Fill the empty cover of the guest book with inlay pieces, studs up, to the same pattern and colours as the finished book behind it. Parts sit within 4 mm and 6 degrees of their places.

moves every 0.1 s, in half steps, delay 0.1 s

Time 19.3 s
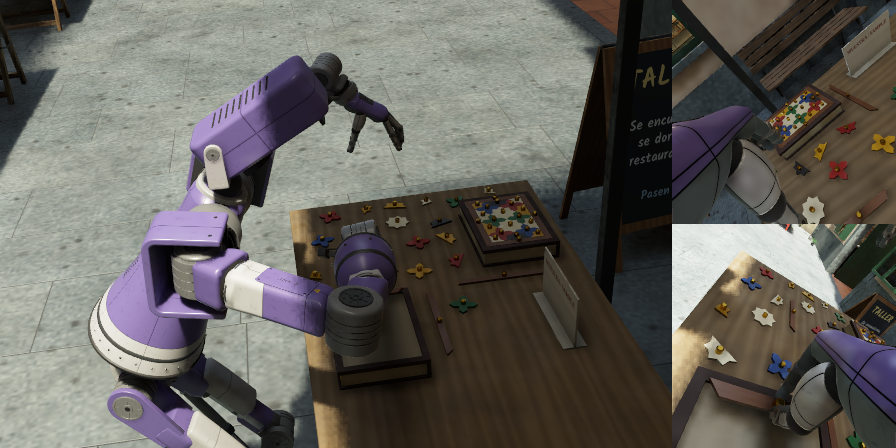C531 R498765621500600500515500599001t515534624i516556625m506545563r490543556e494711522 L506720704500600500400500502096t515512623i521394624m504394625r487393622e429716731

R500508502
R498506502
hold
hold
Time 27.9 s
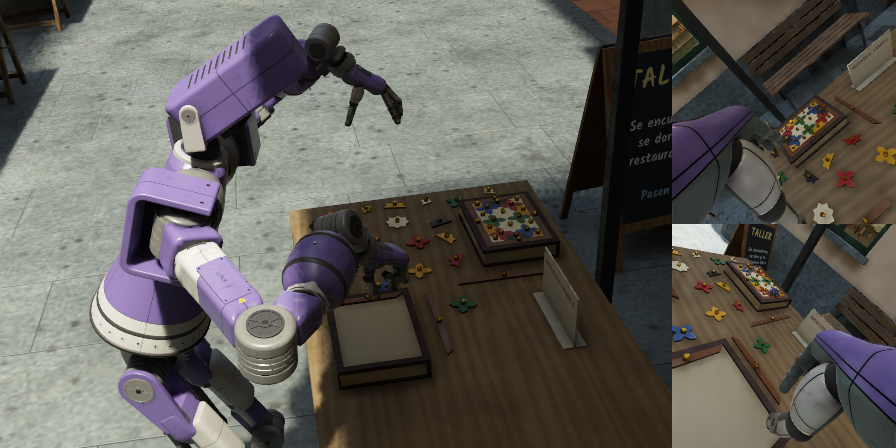C531 R508738579498600506584498555015t515526624i515568625m506544574r490540566e462697494 L506702704500600500400500502096t515512623i521394624m504394625r487393622e430701731

R505492432512534505500
R503492432512534505500
R503492432512532505500
R503492432512532505500
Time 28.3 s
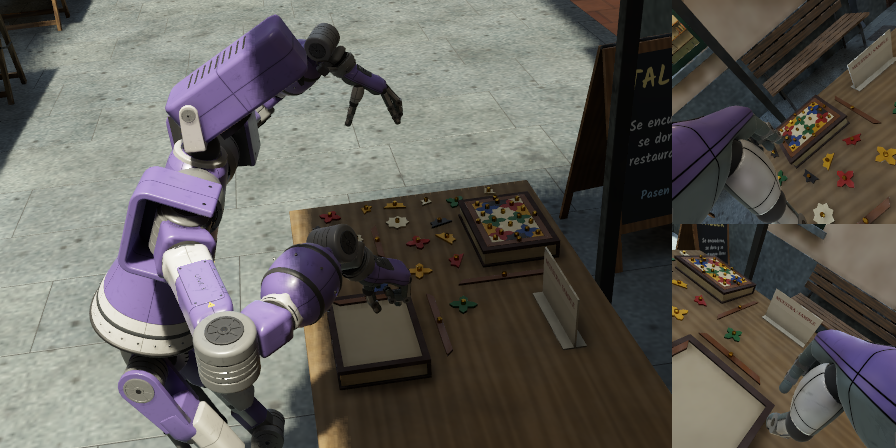C531 R508736565497599515595497532015t515526624i515568625m506544574r490540566e449694486 L506702704500600500400500502096t515512623i521394624m504394625r487393622e430701731

R499492430514532505500
R491494423518530507500
R480494416526520508500
R468496416530512504500
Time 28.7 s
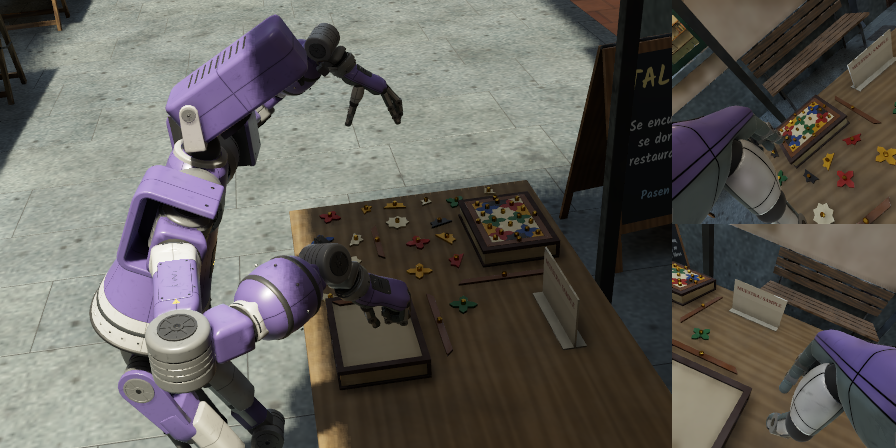C531 R507734550497596528599500511015t515526624i515568625m506544574r490540566e433688481 L506702705500600500400500502096t515512623i521394624m504394625r487393622e430701731

R461496417534508502500
R459498421534504502500e403462508
R472498442524502502500
R486498471514500501500
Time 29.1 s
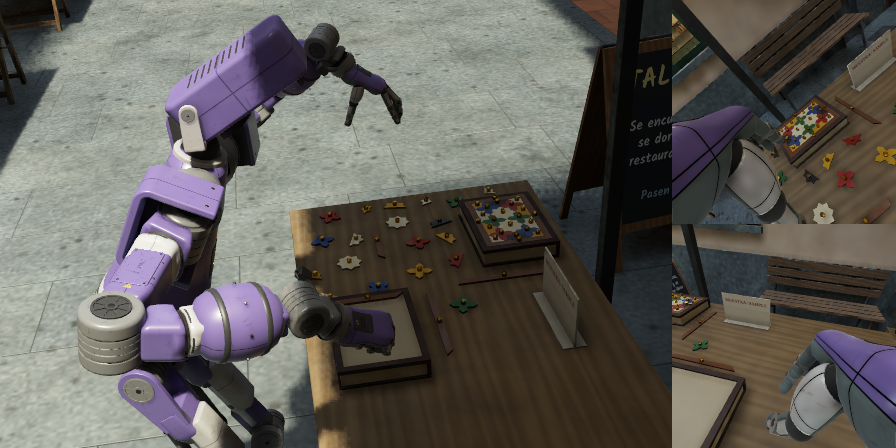C531 R499733534498587549600499506015t515526624i515568625m506544574r490540566e410678481 L506702704500600500400500502096t515512623i521394624m504394625r487393622e430701731

R491500481510500501500
R491498481508502501500e482506503
R489500481508502501500e480516503
R489498479508500501500e478528503
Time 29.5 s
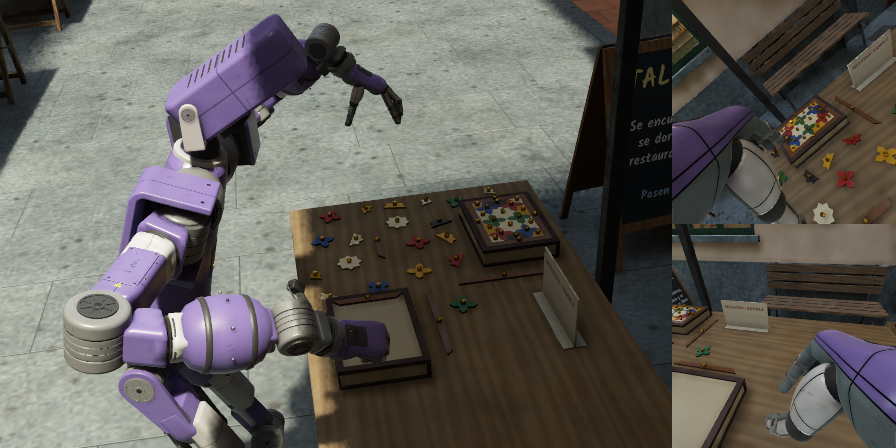C531 R497733530498583555600499505015t515526624i515568625m506544574r490540566e405677481 L506702705500600500400500502096t515512623i521394624m504394625r487393622e430700730

R487500477508500503500e474546504
R489498479508500501500e474566506
R489500481508500501500e477582513 Le500500502
R489498479510500501500e479598519
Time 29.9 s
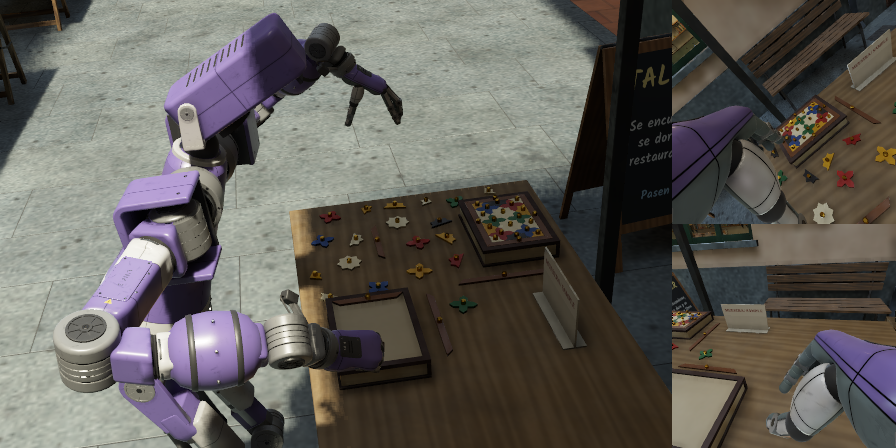C531 R495733526498580560600499505015t515526624i515568625m506544574r490540566e399687482 L506702704500600500400500502096t515512623i521394624m504394625r487393622e430700730

R485498477512500501500e484602523
R487494477514500499500e492594528
R486500475512500501500e498586528
R488494475512500501500e506576530
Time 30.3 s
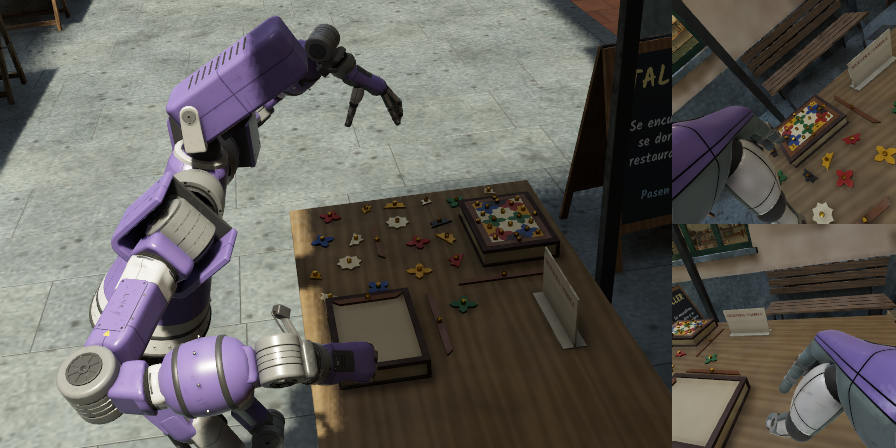C531 R492732521498574567600499504015t515526624i515568625m506544574r490540566e396707487 L506702704500600500400500502096t515512623i521394624m504394625r487393622e430701731

R489502481510500503500e507556522
Re505522510
hold
hold
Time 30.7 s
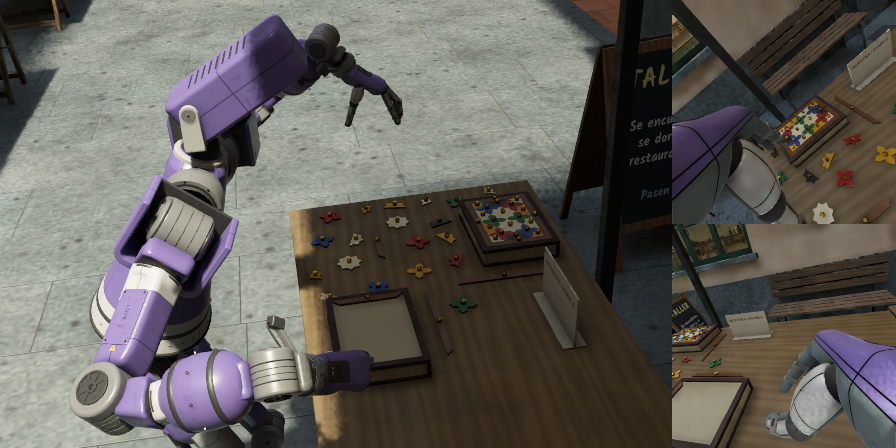C531 R490732518497570571600500504015t515526624i515568625m506544574r490540566e397719492 L506702704500600500400500502096t515512623i521394624m504394625r487393622e430700731

hold
Lm500502500
Li498500500m500519499r500511501
Li496500500m500544485r500542494
Li495500500m502556462r502564467
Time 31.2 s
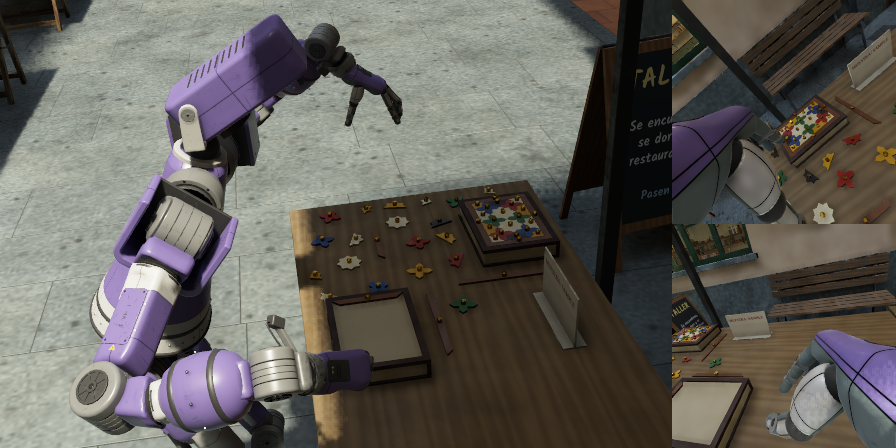C531 R490732518497570571600500504015t515526624i515568625m506544574r490540566e397718492 L506702704500600500400500502096t515512623i521394624m504398625r487395622e430700731

Lm502543456r503553448
Li498500500m502519468r503526454
Lm501505486r501503475
Lm500501493r500500491
